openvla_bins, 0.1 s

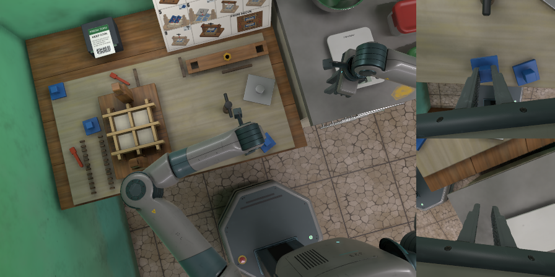R 411 -176 1057, -1 10 99, 26 -96 10, 24. L 112 21 1128, -1 10 100, 90 -43 5, 23. Base. Camera 1199, 0 -10 -100

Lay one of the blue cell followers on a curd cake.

128 128 128 128 128 128 48 111 126 122 128 128 131 26 128 128 128
